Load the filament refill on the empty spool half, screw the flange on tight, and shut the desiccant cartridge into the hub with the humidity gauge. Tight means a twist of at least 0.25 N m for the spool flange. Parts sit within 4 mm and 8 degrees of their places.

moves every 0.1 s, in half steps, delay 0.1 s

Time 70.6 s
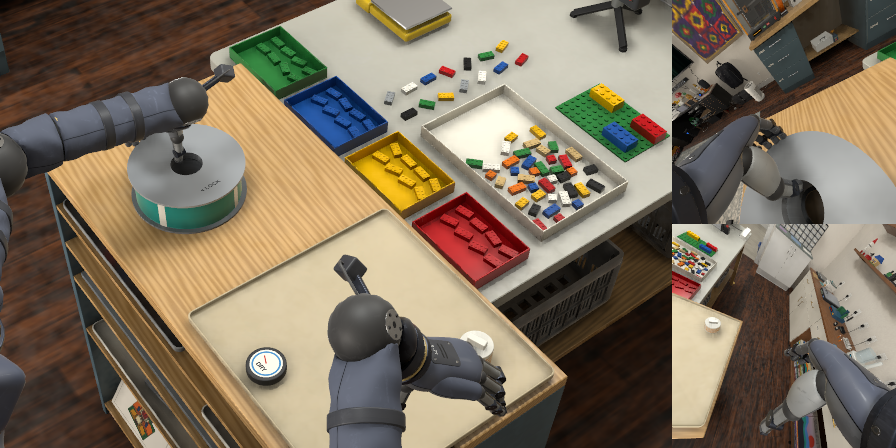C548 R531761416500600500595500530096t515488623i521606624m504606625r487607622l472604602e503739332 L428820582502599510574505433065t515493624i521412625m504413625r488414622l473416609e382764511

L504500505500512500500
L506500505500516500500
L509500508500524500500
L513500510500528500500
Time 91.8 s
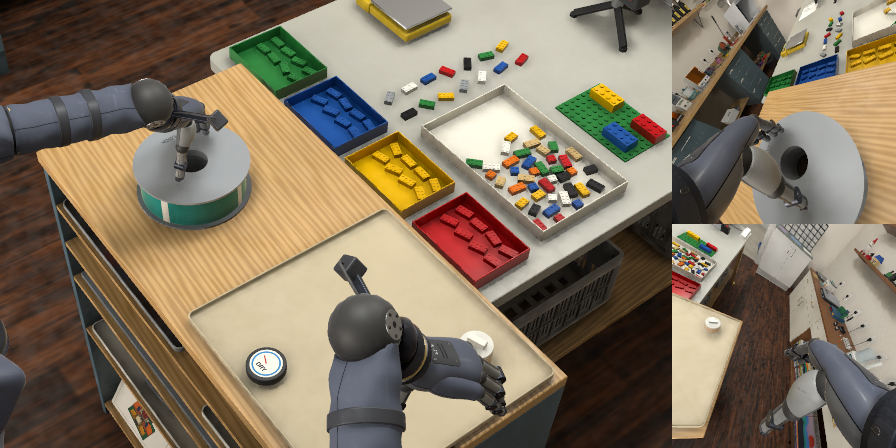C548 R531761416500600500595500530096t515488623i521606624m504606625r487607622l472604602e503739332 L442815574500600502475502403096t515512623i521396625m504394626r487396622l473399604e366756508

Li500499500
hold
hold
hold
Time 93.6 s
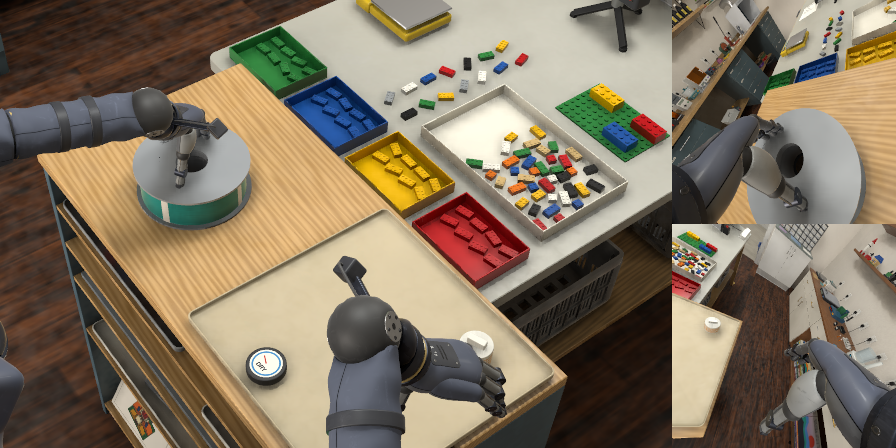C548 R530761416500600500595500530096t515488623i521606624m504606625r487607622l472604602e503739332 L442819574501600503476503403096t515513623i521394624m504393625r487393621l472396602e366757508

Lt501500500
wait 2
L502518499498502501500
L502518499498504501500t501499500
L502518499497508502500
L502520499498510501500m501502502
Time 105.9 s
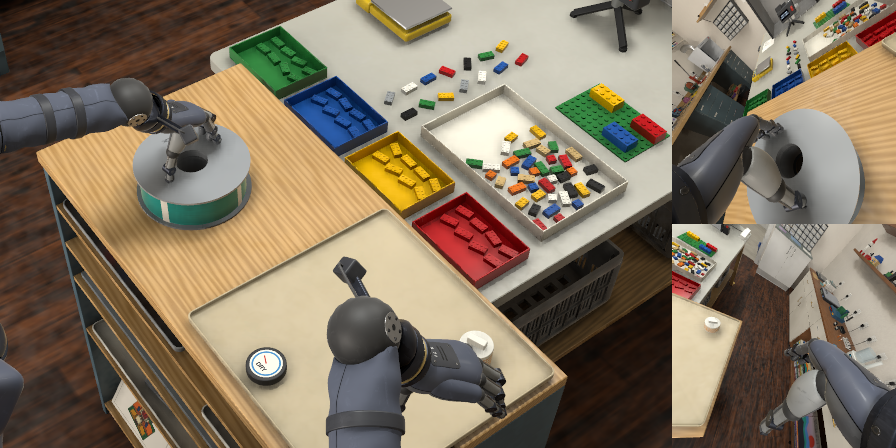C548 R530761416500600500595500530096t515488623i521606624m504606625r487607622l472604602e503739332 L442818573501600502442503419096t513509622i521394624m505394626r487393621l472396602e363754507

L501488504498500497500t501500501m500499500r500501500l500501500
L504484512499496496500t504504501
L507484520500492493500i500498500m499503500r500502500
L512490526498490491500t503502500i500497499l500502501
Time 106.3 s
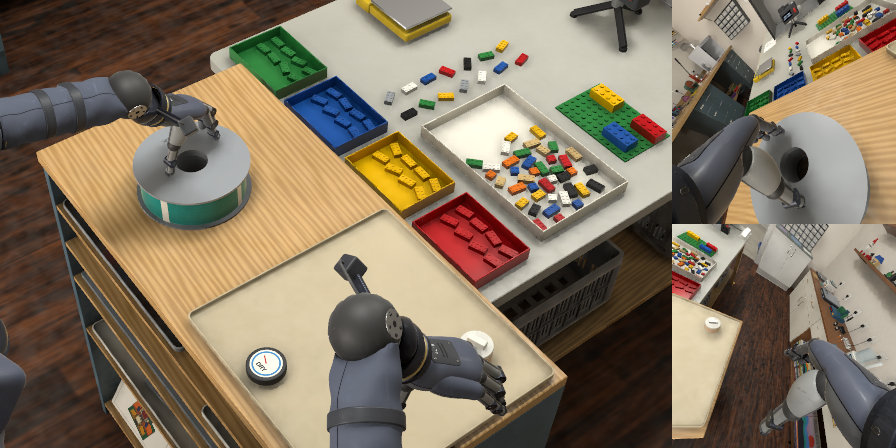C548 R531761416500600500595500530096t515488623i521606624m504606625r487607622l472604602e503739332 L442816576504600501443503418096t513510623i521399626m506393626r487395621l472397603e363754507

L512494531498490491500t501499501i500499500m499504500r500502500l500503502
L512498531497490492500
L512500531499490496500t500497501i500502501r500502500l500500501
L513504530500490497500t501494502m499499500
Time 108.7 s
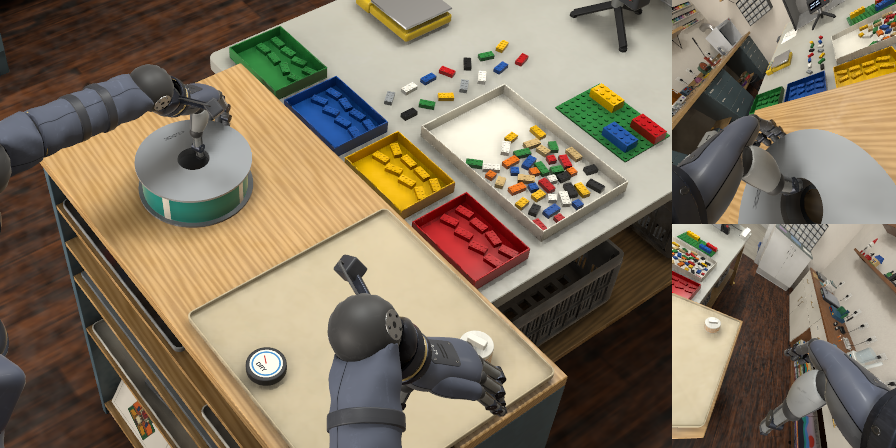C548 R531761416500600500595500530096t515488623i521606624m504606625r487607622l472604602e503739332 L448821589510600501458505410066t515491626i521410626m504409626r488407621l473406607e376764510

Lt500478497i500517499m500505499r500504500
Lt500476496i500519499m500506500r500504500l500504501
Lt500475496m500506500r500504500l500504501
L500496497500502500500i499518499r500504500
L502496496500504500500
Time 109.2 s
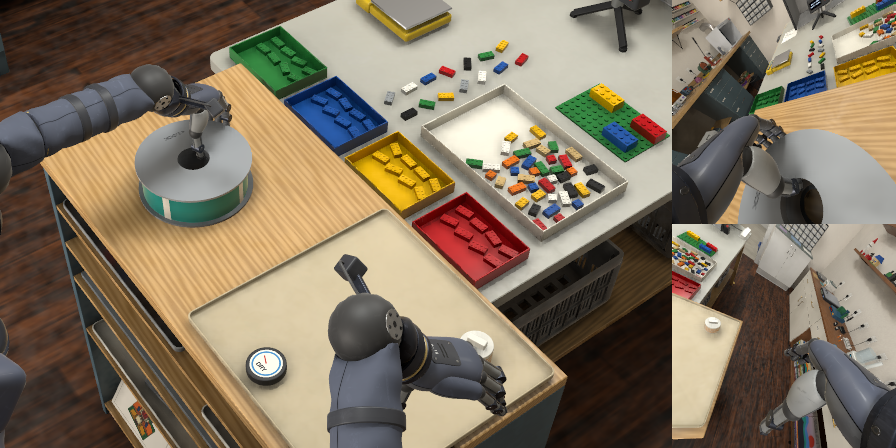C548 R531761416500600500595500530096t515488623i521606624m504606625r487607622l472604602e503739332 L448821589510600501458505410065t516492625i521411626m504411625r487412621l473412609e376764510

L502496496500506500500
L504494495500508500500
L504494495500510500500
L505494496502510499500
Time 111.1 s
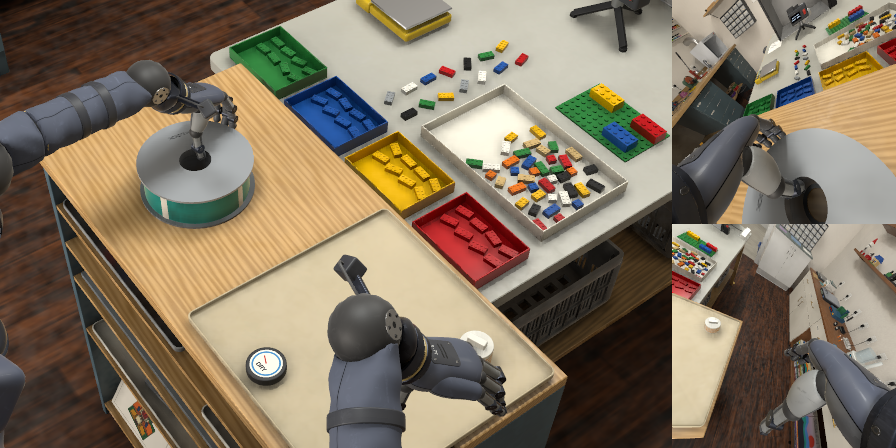C548 R531761416500600500595500530096t515488623i521606624m504606625r487607622l472604602e503739332 L450821588510600500446505416072t517495625i520407626m504409625r488409622l473411609e377765510

Lt498507499i501496500l500492497
hold
hold
hold
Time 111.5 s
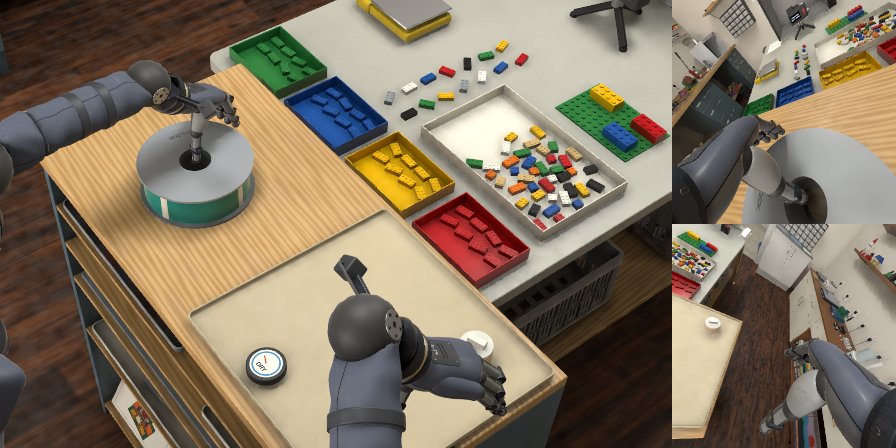C548 R531761416500600500595500530096t515488623i521606624m504606625r487607622l472604602e503739332 L450821588510600500446505416091t515506624i521400626m504400625r488399622l473402606e377765510

L500490500l499498499
L500478500
L502468499
L506464495500500503500t500497500i500502499m500503500r500503500l499500500
L524464479499500508500t500495501i500501500m500501500l500501500
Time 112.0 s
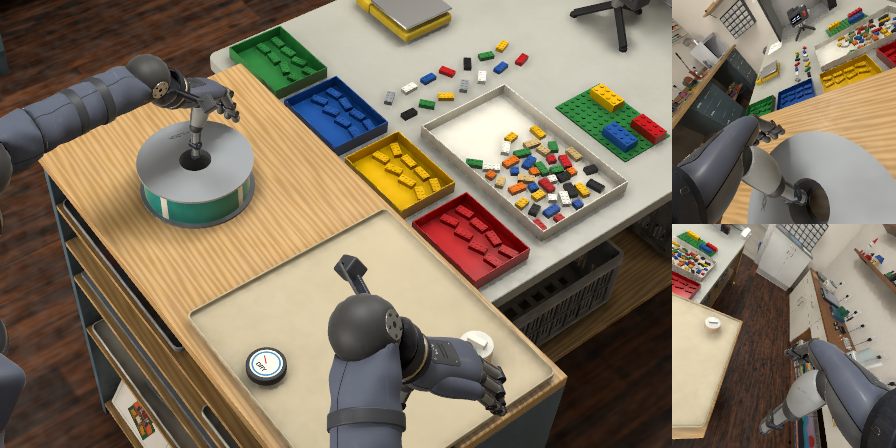C548 R531761416500600500595500530096t515488623i521606624m504606625r487607622l472604602e503739332 L450817588510600500446505416091t515506624i521400626m504400625r488399622l472402606e377764510

L547468456500502513500t500486502i500505501m500504500r500505500l500502501e518494504
L565482440503500513500t500498500i500502500m501500500r500503500
L573492434503500510500t500492501i500505501m500503500r500504500l499500500
L576500429t500505499i500498499m500503500r500502500
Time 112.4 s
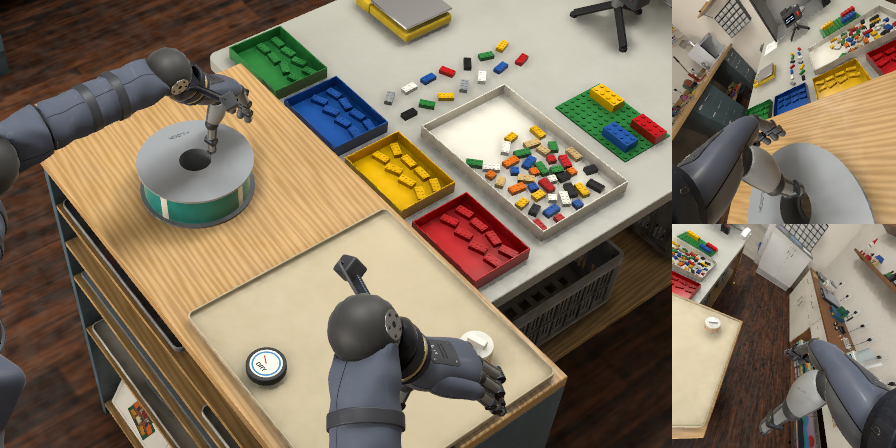C548 R531761416500600500595500530096t515488623i521606624m504606625r487607622l472604602e503740332 L459811580502600500445501416078t515497626i521405626m504403625r488404621l472405607e380763511

L576500429t500501499i500501499m500505500r500503500l500502501
L575502427m500504500
L574500426i500503500m500504500r500503500l501503501
L574498423t500498500i500505500m500503500
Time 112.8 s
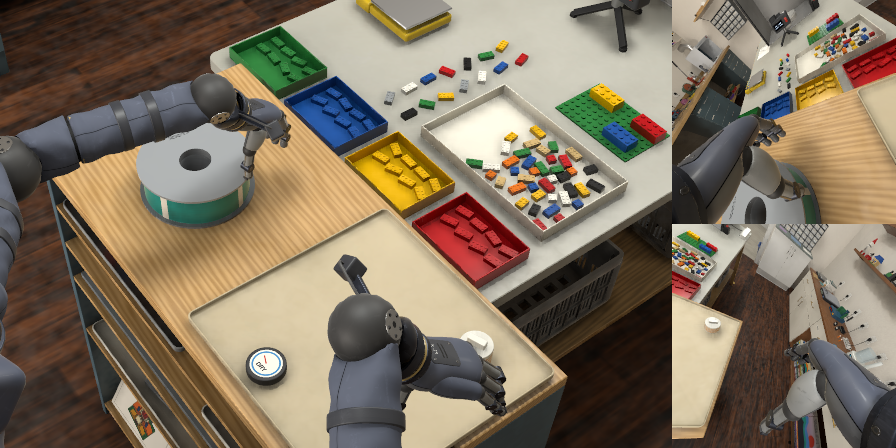C548 R531761416500600500595500530096t515488623i521606624m504606625r487607622l472604602e503739332 L475811565500600501445501416077t515499625i521406625m504408625r488408621l472406608e388766511

L576496422t500493501r500504500l500503501
L578500420t500480500i500510501m500505500
L578504420t500498499i500504500m500504500r500504500l500503501
L580502421498502501500t500502499r500502500
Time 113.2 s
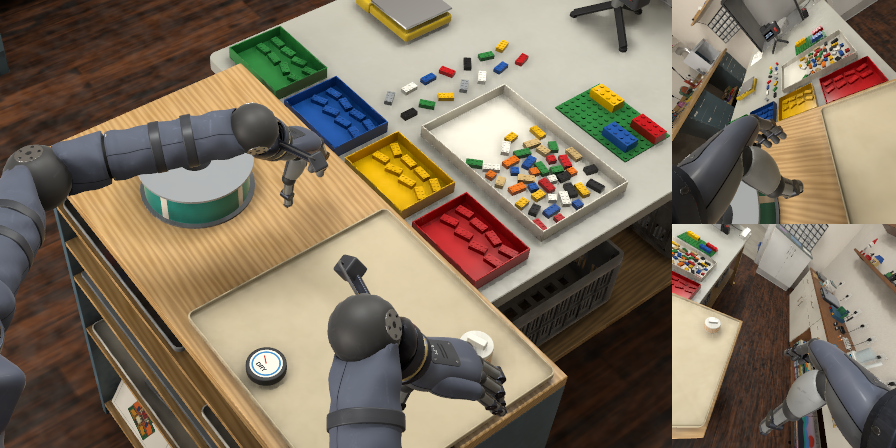C548 R531761416500600500595500530096t515488623i521606624m504606625r487607622l472604602e503739332 L491811549500600501445501416063t515490626i521412626m504411625r488412621l472410609e398769510

L580498421t500499499i500503499m500504500r500503500l500503500e572506482
L576498422t500489499i500506499m500505499
L574500426t500498500i500501500m500501500r500503500l500503500
L574500426t500503500i500499500m500501500
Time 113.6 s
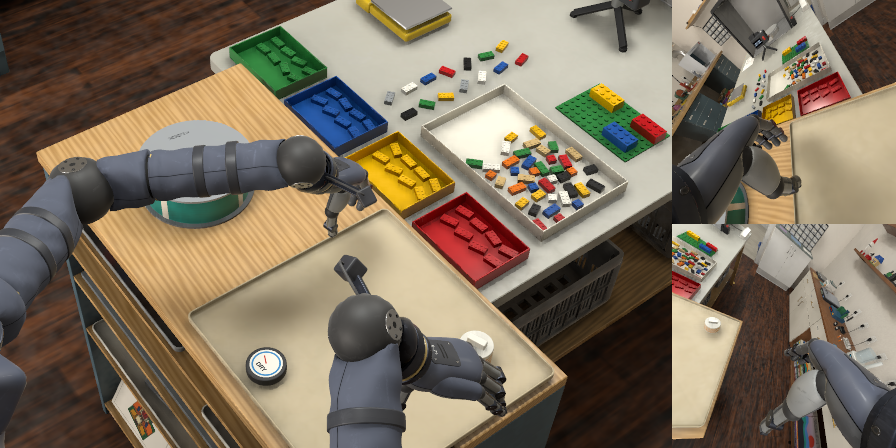C548 R531761416500600500595500530096t515488623i521606624m504606625r487607622l472604602e503740332 L508811532499600500444500417053t515485624i521418625m504417625r488415621l472414609e414771507

L577500426t500503500i500501500m500502500r500504500l500503500
L580502426t500501500i500502500r500503500
L581504425t500498500i500503500m500503500r500504500l500503500
L580504424502502499500t500494500i500503500m500501500r500502500e577494446
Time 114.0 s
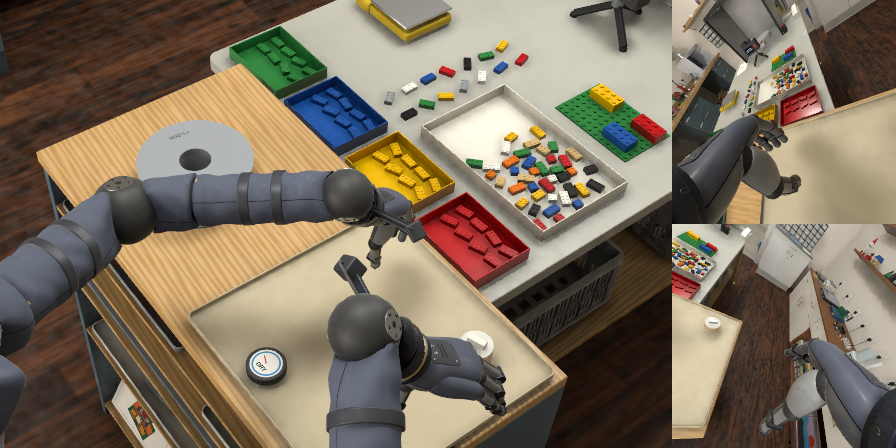C548 R531761416500600500595500530096t515488623i521606624m504606625r487607622l472604602e503740332 L525811516499600500444499417053t515487624i521419625m504419625r488419621l472417609e430773499

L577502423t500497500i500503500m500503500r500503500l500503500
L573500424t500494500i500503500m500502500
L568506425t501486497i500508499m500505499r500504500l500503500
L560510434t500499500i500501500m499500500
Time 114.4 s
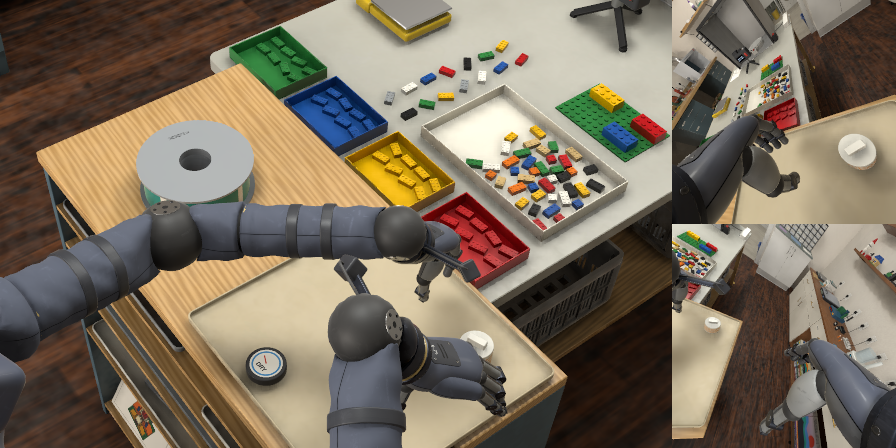C548 R531761416500600500595500530096t515488623i521606624m504606625r487607622l472604602e503739332 L541812500499600500444500417045t515482624i521423625m504422625r488422621l472420609e447772486

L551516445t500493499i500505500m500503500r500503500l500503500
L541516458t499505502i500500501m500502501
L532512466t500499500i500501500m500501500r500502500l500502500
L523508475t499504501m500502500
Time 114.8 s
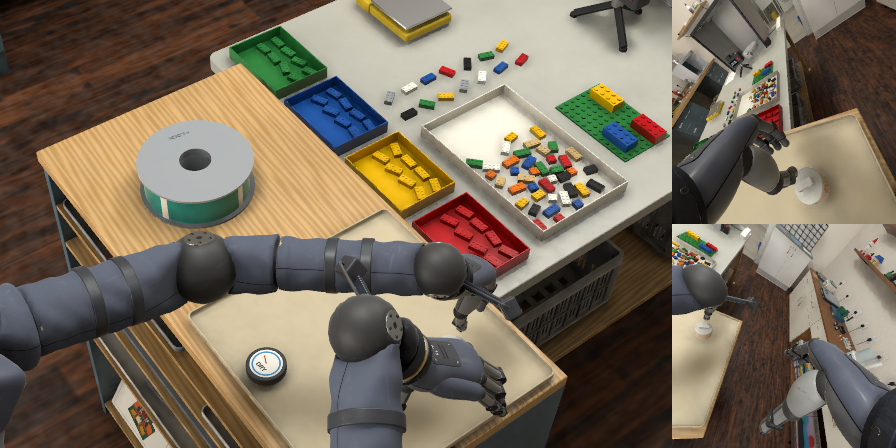C548 R531761416500600500595500530096t515488623i521606624m504606625r487607622l472604602e503739332 L553815488499600500444500417034t516475624i521428625m504425625r488425622l472423609e458771472

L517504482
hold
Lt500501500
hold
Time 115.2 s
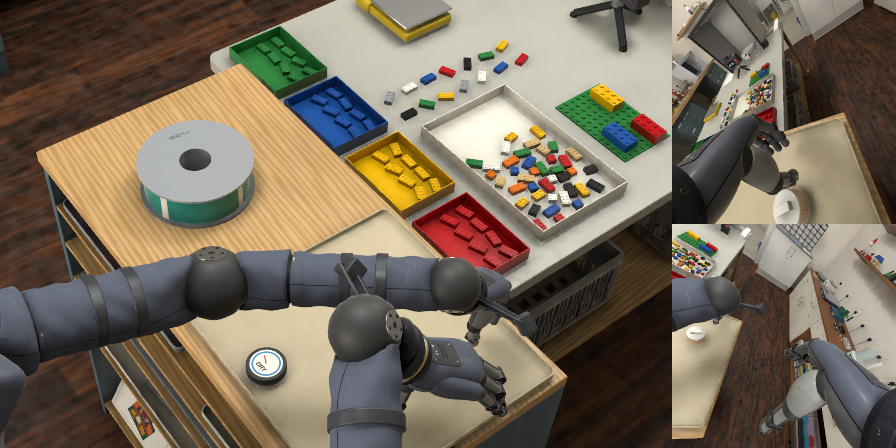C548 R531761416500600500595500530096t515488623i521606624m504606625r487607622l472604602e503739332 L557816484500600500444500417037t515479625i521427625m504427625r488427622l472424609e461770466

hold
L490500497
L478500494500498500500
L461502492e471514548
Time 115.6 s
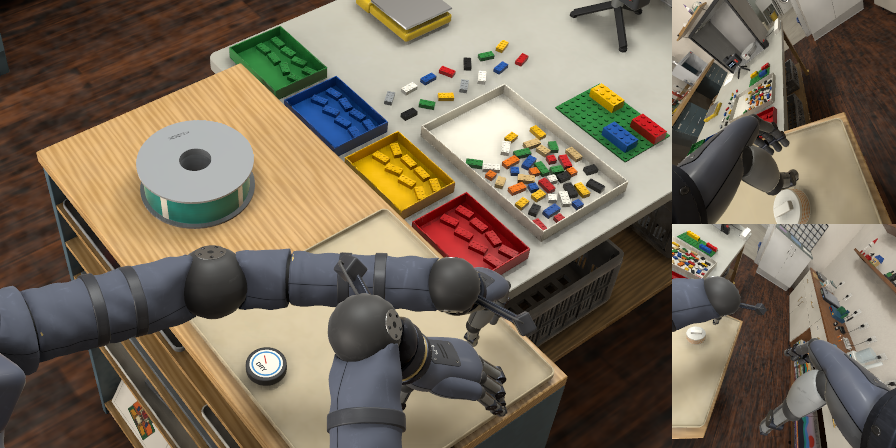C548 R531761416500600500595500530096t515488623i521606624m504606625r487607622l472604602e503739332 L556816483500600501444500417037t515479625i521427625m504427625r488427622l472424609e461771467

L449504489500496500500t500499500i500499500r500501500l500501500
L445508487t500495499i500501500m500501500
L447508487498498501500t500499500l500501500
L460510490t500496499i500502500
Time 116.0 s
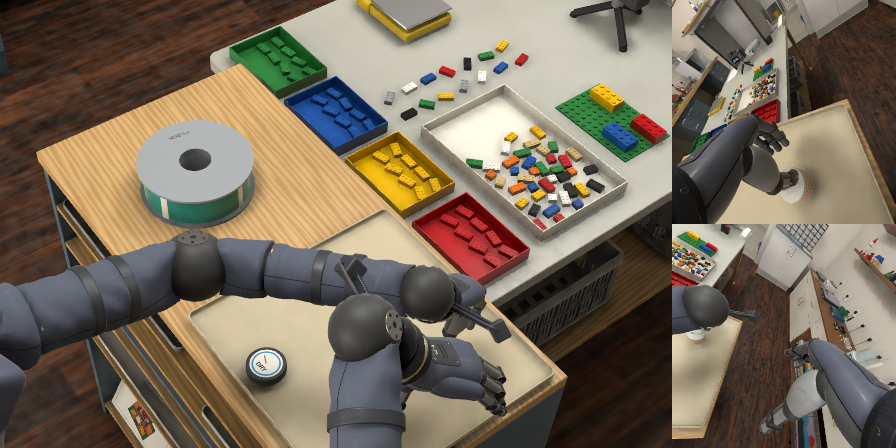C548 R531761416500600500595500530096t515488623i521606624m504606625r487607622l472604602e503739332 L546817481500600501446501416036t515478624i521427625m504427625r488427621l472425609e453775477

L472510493t500501500m500501500
L485506497
hold
hold
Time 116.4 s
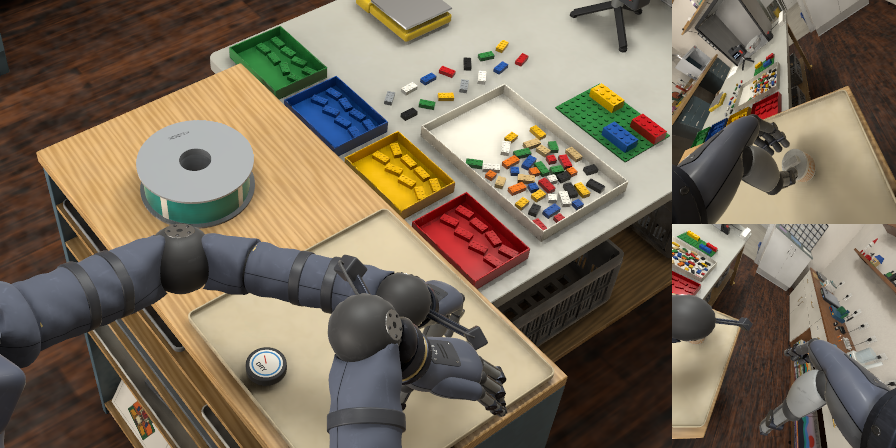C548 R531761416500600500595500530096t515488623i521606624m504606625r487607622l472604602e503739332 L540819480500600500446500416033t515477624i521429625m504428625r488428621l472425609e449778482

hold
L500502500t500498500r500501500l500501500
L500504503t501494499i500503500m500501500r500502500l500502500
L498508501t500499500i500500501m500500501
L498510501t500496500i500502500m500502500r500502500l500502500
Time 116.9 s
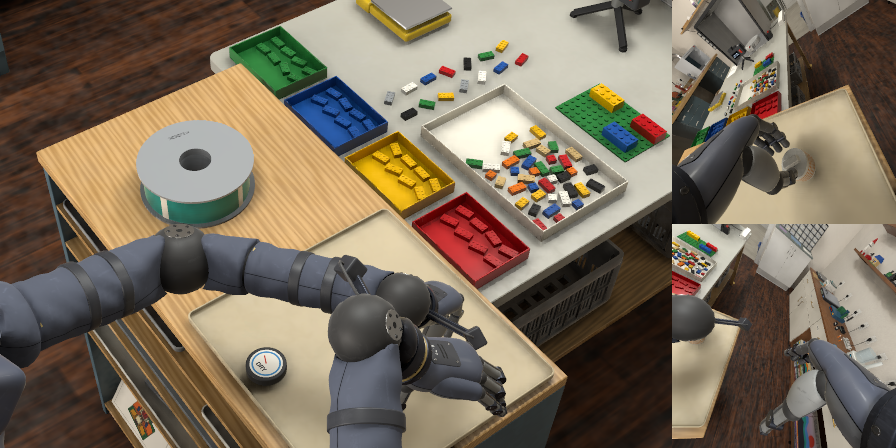C548 R531761416500600500595500530096t515488623i521606624m504606625r487607622l472604602e503739332 L540819480500600500446500416031t515475624i521430625m504429625r488429621l472426609e449778482

L497512500t500501501i500501500m500501500
L496512501t500496499i500504499m500502499l500502500
L496510501t500502500i500501500m500502500
L497508500
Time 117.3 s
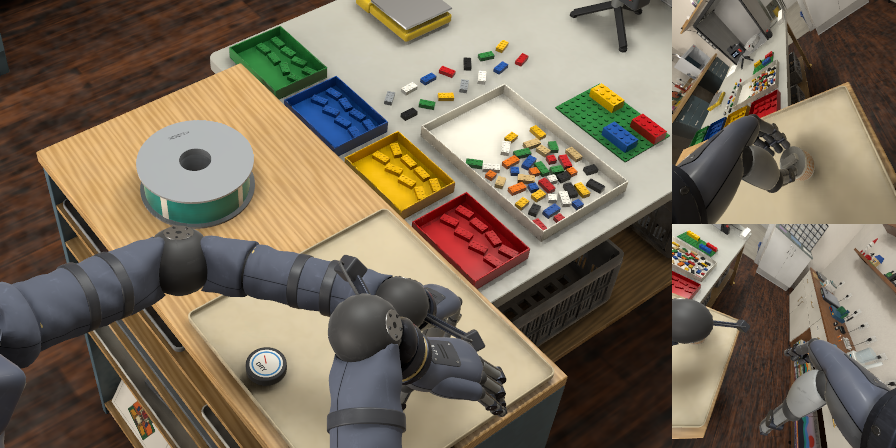C548 R531761416500600500595500530096t515488623i521606624m504606625r487607622l472604602e503739332 L539822480500600500446500416027t515473624i521432625m504430625r488431621l472428609e448779482

hold
L500502500
Lt500497500i500504500m500504500r500504500l500505500
Li500505500m500505500r500505500
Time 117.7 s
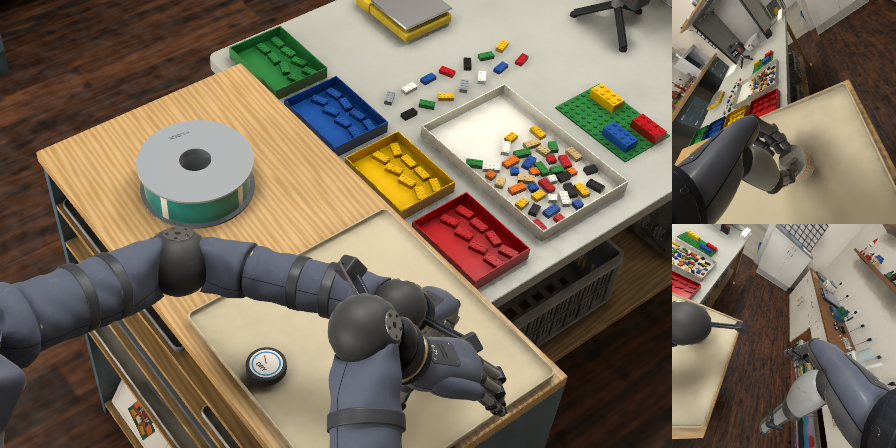C548 R531761416500600500595500530096t515488623i521606624m504606625r487607622l472604602e503739332 L539823480500600500446500416028t515475624i521432625m504432625r488431621l472429609e448780482

Lt500497500i500505500m500505500r500505500l501505500
Lt500497500i500505500m500505500r500505500l501506500
Lt500497500i500505500m500505500r500505500l500506500
Lt500497500i500505500m500505500r500505500l500505500
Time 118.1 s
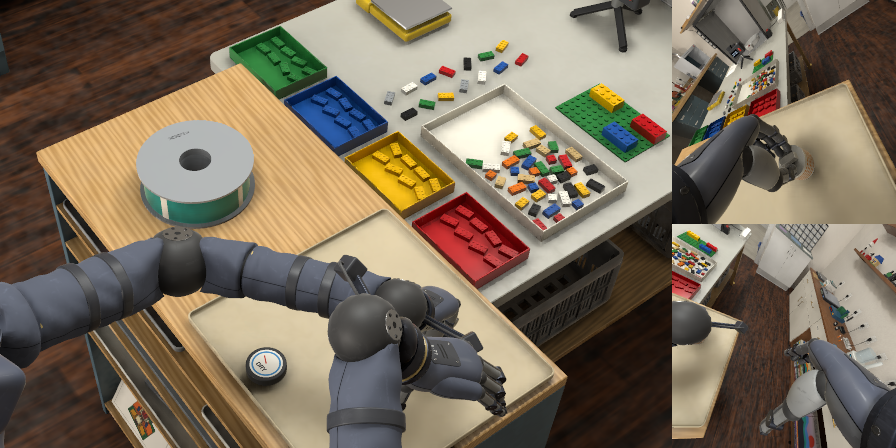C548 R531761416500600500595500530096t515488623i521606624m504606625r487607622l472604602e503739332 L539823480500600500446500416018t515471624i521437625m504438625r488437621l473436609e448780482

Lt500497500i500506500m500505500r500505500l500506500
Lt500497500i500506500m500505500r500505500l500506500
Lt500496501i500506500m500503500r500505500l500506500
Lt500499499i500502499m500501499r500507500
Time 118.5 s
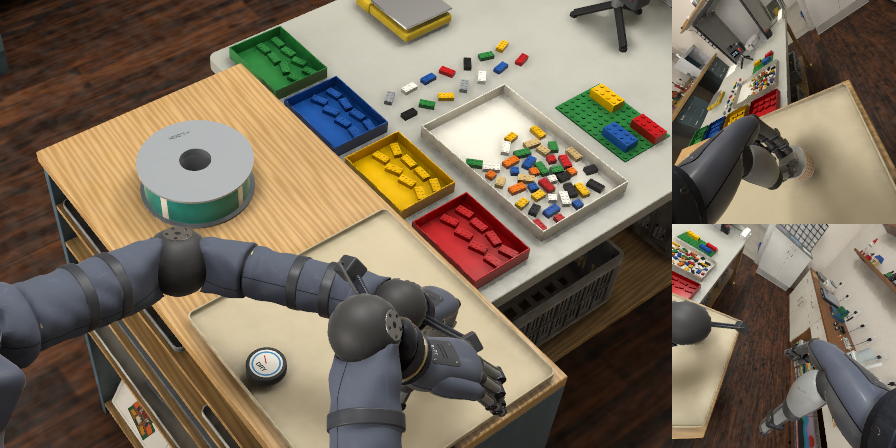C548 R531761416500600500595500530096t515488623i521606624m504606625r487607622l472604602e503739332 L539823480500600500446500416010t515468624i521444626m504444626r488443622l472444610e448780482

Lt500494498i500503498m500501499
Lt501489496i500505497m500502498
Lt501488497i499506498m500503499
Ll500501500
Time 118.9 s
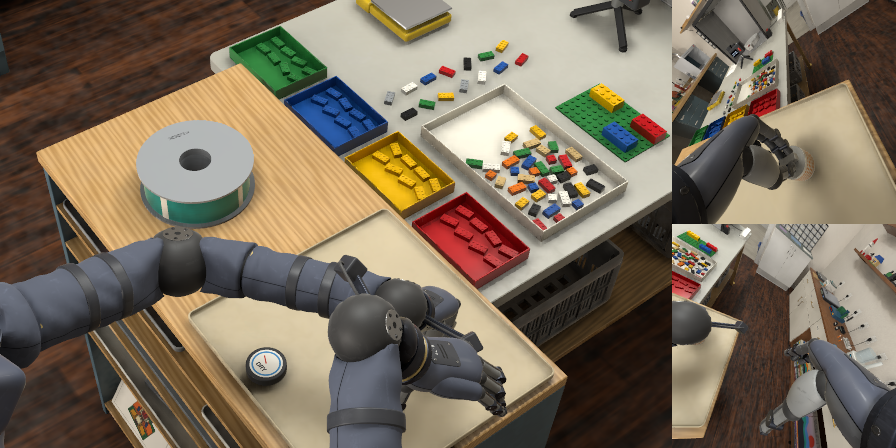C548 R531761416500600500595500530096t515488623i521606624m504606625r487607622l472604602e503739332 L539823480500600500446500416008t515468624i521445625m504444625r488450622l472447609e448780482

Lm500504499
L500500500i500507498
hold
hold
L500496500
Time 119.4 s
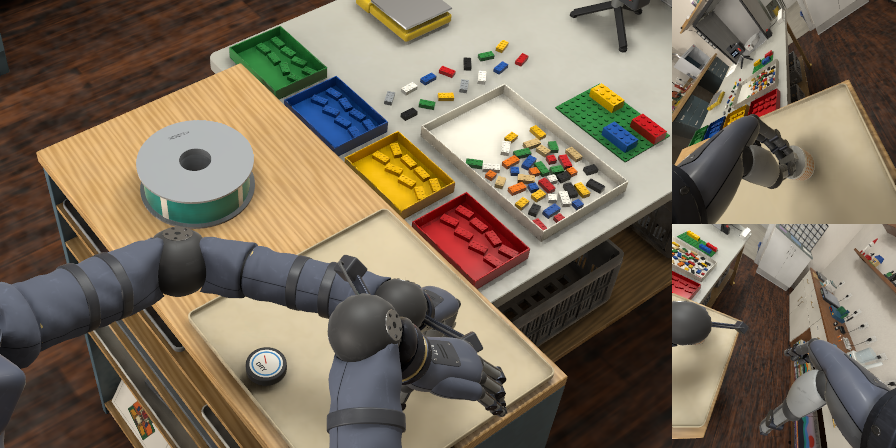C548 R531761416500600500595500530096t515488623i521606624m504606625r487607622l472604602e503739332 L539823480500600500446500416008t515467624i521445626m504444626r488450622l472448609e448780482

L500492500
L502484499
L503476500
L502472499
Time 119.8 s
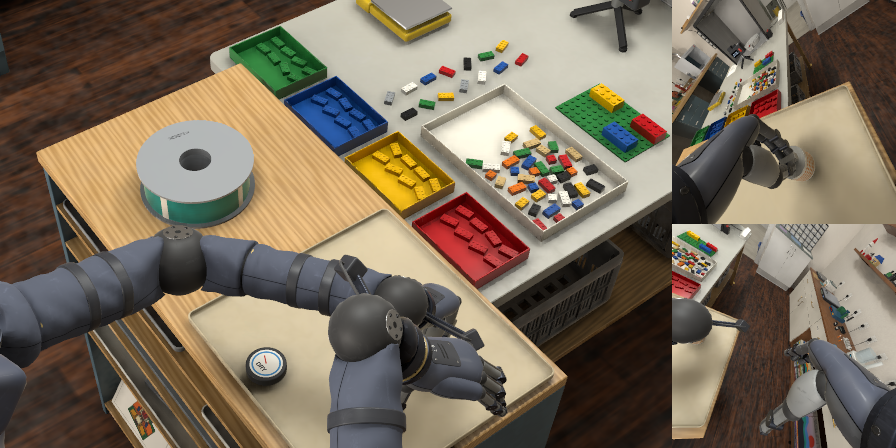C548 R531761416500600500595500530096t515488623i521606624m504606625r487607622l472604602e503739332 L539820480500600500446500416008t515467624i521444626m504444626r488450622l472448609e448779483

L500472500e502482503
L500478500
L498486501
hold
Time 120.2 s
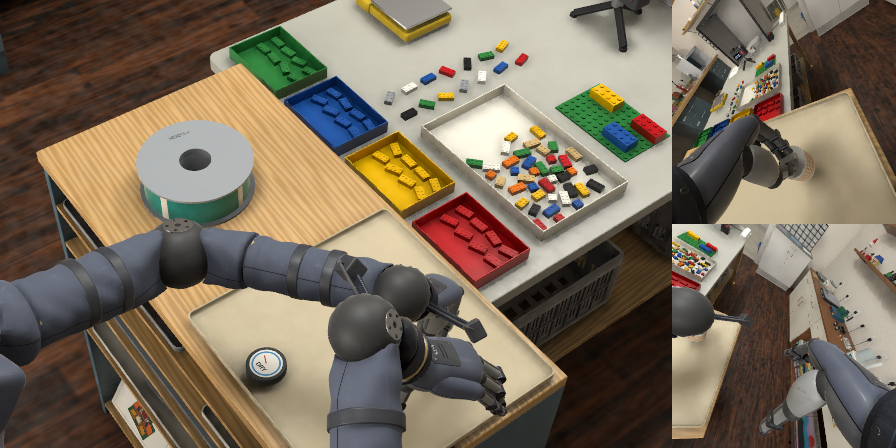C548 R531761416500600500595500530096t515488623i521606624m504606625r487607622l472604602e503739332 L539816480500600500446500416008t515467624i521444626m504444626r488450622l472448609e448776483

hold
hold
L495494504
L489488509502500499500
L481478517
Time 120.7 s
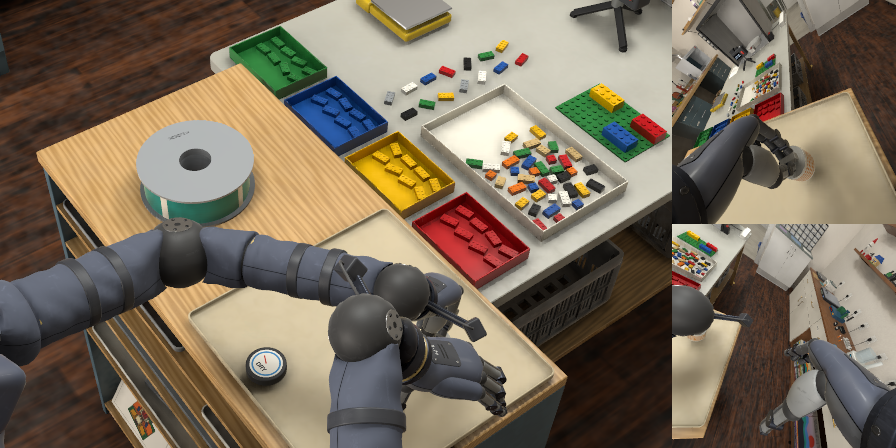C548 R531761416500600500595500530096t515488623i521606624m504606625r487607622l472604602e503739332 L539815480500600500446500416008t515467624i521444626m504444626r488450622l472448609e448776483

L477470525503500498500
L470464533505500496500
L462466539
L454476548503500498500
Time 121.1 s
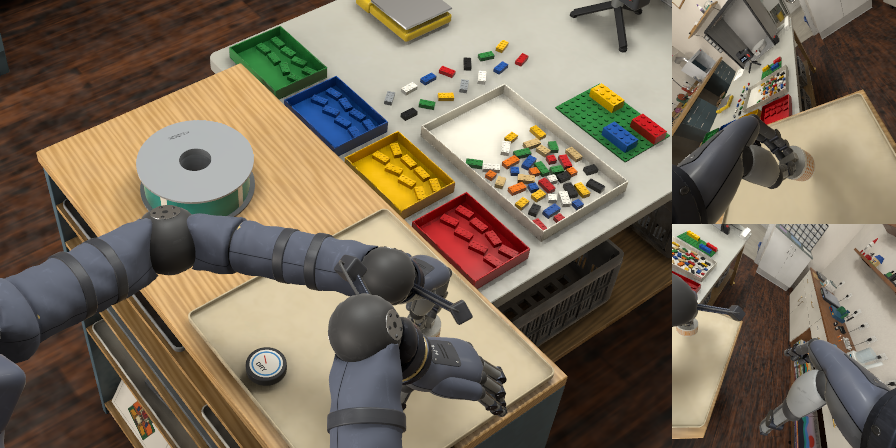C548 R531761416500600500595500530096t515488623i521606624m504606625r487607622l472604602e503739332 L534809486502600503446503416008t515467624i521444626m504444626r488450622l472448609e443774489

L445488557
L440494569e435492547
L436494574
L433490574
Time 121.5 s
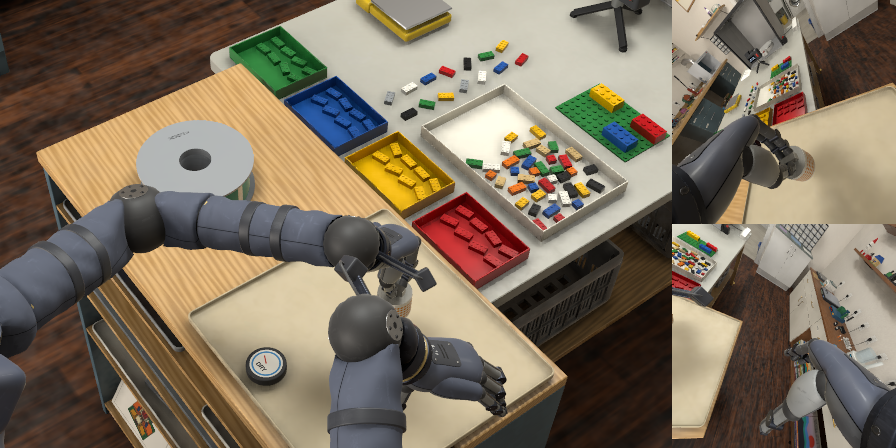C548 R531761416500600500595500530096t515488623i521606624m504606625r487607622l472604602e503739332 L523806498503600504446505416008t515467624i521444626m504444626r488450622l472448609e431773498

L430490569
L428492568
L427496569
L421494571e414480526
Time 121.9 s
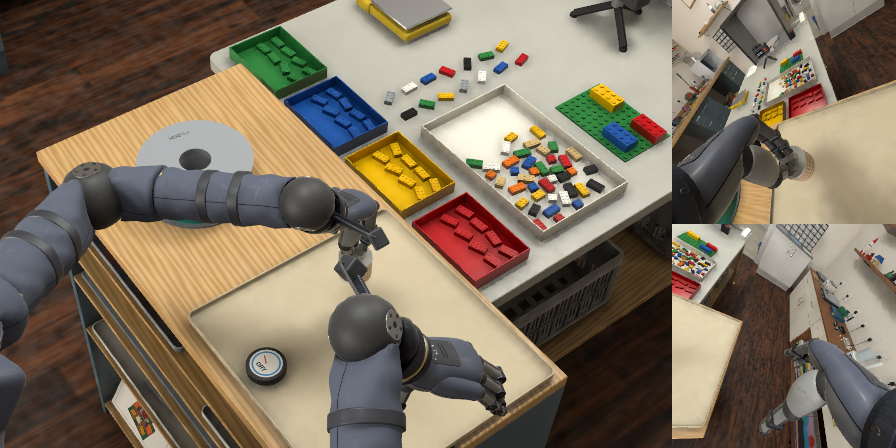C548 R531761416500600500595500530096t515488623i521606624m504606625r487607622l472604602e503739332 L508804513503600504446505416008t515467624i521444626m504444626r488450622l472448609e415772506

L416490572
L416490574
L419492575
L423492574
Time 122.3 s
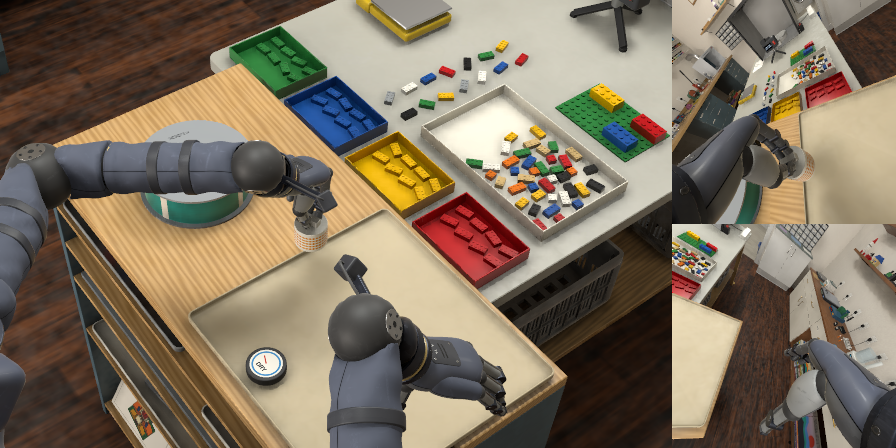C548 R531761416500600500595500530096t515488623i521606624m504606625r487607622l472604602e503739332 L491803529503600504446505416008t515467624i521444626m504444626r488450622l472448609e396767511

L425494573
L425496573
L425496573
L423498574
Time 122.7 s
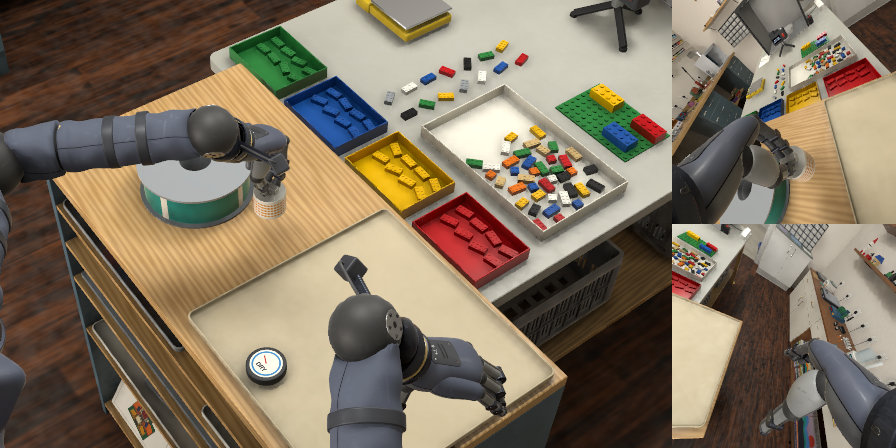C548 R531761416500600500595500530096t515488623i521606624m504606625r487607622l472604602e503739332 L474802545503600504446505416008t515467624i521444626m504444626r488450622l472448609e379762511

L422500575
L426498572
L436498567
L443502557
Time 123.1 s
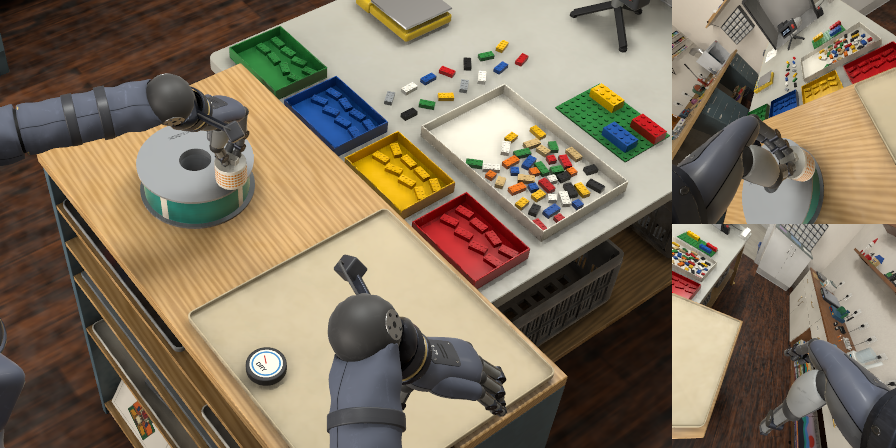C548 R531761416500600500595500530096t515488623i521606624m504606625r487607622l472604602e503739332 L458802560503600504446505416008t515467624i521444626m504444626r488450622l472448609e368757509

L449508549
L458510540
L468510530
L477508520
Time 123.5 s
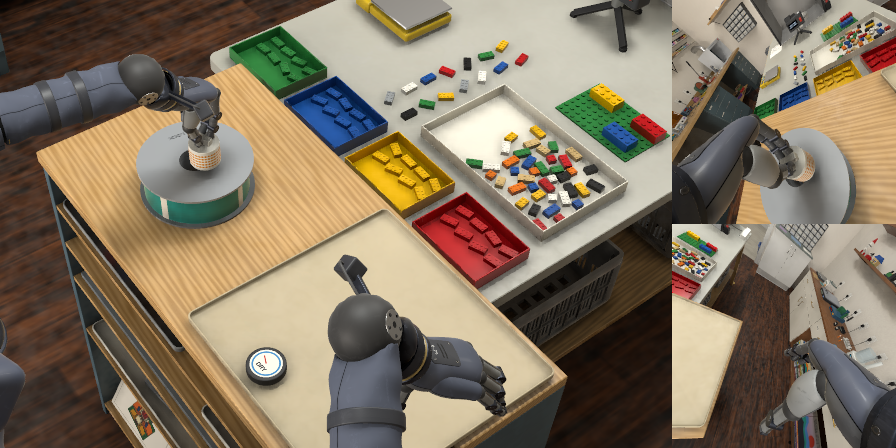C548 R531761416500600500595500530096t515488623i521606624m504606625r487607622l472604602e503739332 L447803571503600504446505416008t515467624i521444626m504444626r488450622l472448609e363754507

L485506514e497506500
L493502508
hold
hold
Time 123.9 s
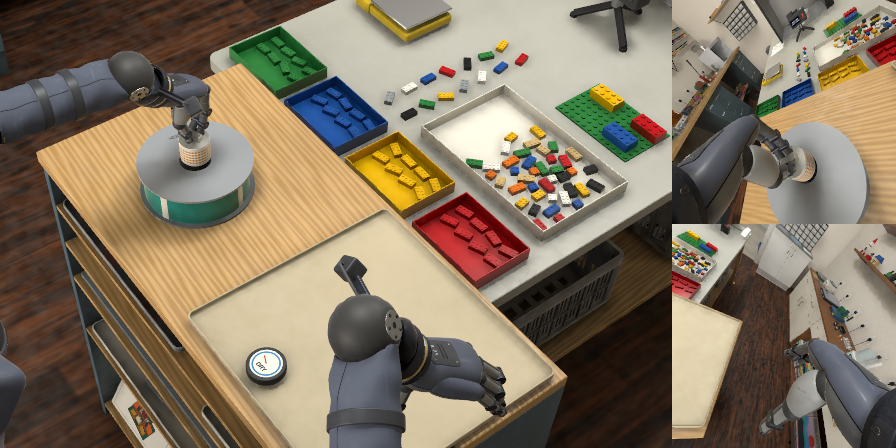C548 R531761416500600500595500530096t515488623i521606624m504606625r487607622l472604602e503740332 L443805575503600504446505416008t515467624i521444626m504444626r488450622l472448609e362754507

hold
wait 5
L500500500
L500502500
L498504501
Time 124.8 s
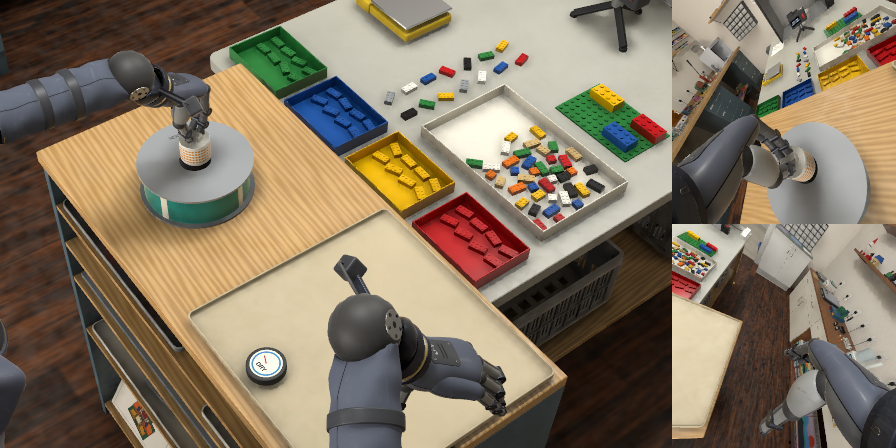C548 R531761416500600500595500530096t515488623i521606624m504606625r487607622l472604602e503740332 L443804575503600504446505416008t515467624i521444626m504444626r488450622l472448609e362754507

L498506501
L498508501500500503500
L498508501
L498504501
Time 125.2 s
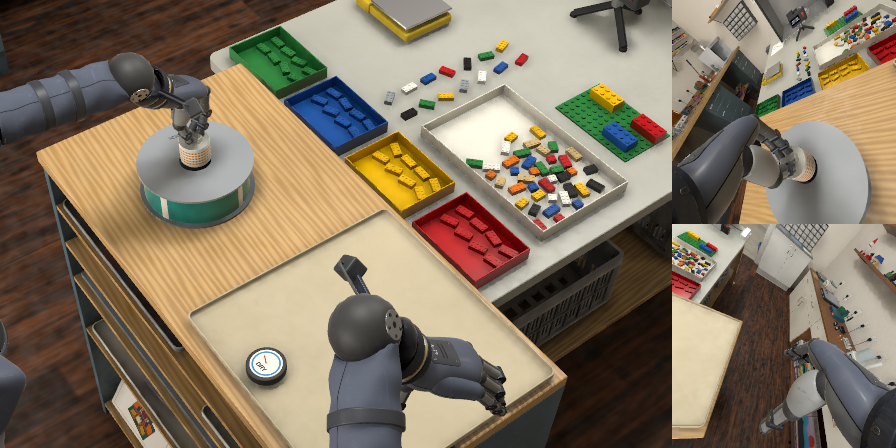C548 R531761416500600500595500530096t515488623i521606624m504606625r487607622l472604602e503740332 L443806575502600504446504416008t515467624i521444626m504444626r488450622l472448609e363755507

L498502501
L498502501
hold
hold
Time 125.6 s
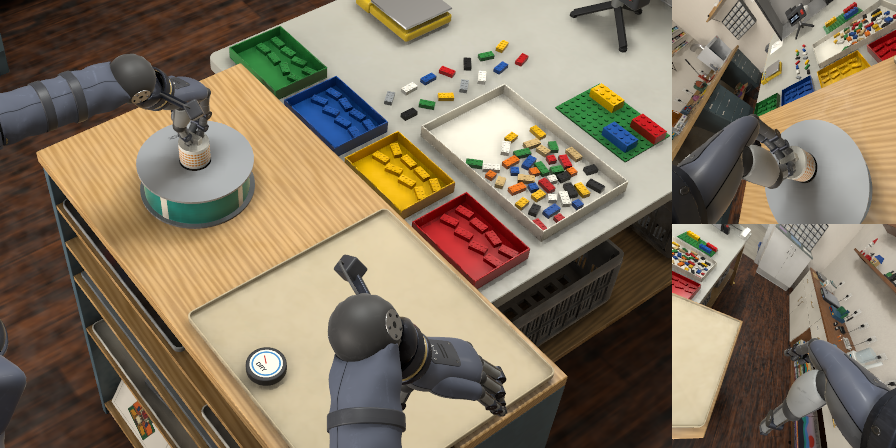C548 R531761416500600500595500530096t515488623i521606624m504606625r487607622l472604602e503740332 L443807576501600504446504416008t515467624i521444626m504444626r488450622l472448609e363755507

hold
L500496497
L499496496
hold
L499500498
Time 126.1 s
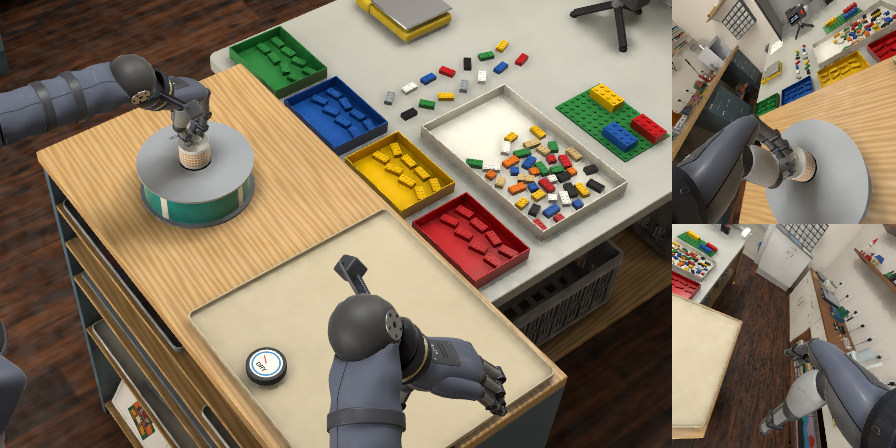C548 R531761416500600500595500530096t515488623i521606624m504606625r487607622l472604602e503740332 L443807575501600504446504416008t515467624i521444626m504444626r488450622l472448609e363755507

L499502498
L499502498
L500504500
L502504499
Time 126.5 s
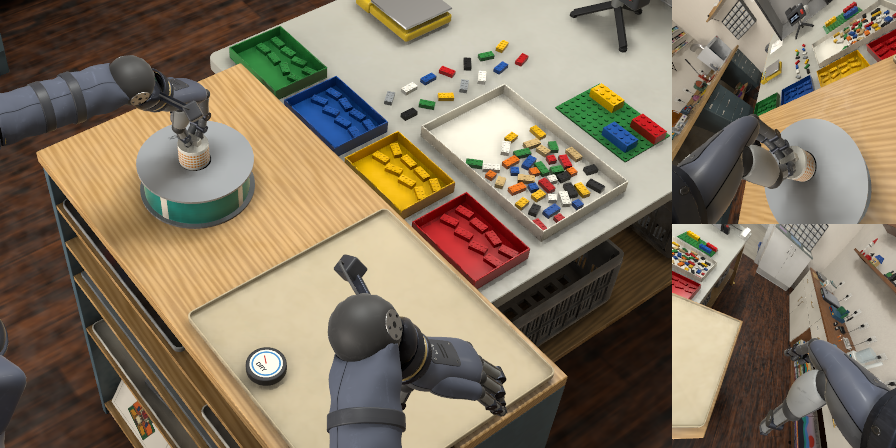C548 R531761416500600500595500530096t515488623i521606624m504606625r487607622l472604602e503740332 L443807575501600504446504416008t515467624i521444626m504444626r488450622l472448609e362755507

L502506499
L502506499
hold
L500502500
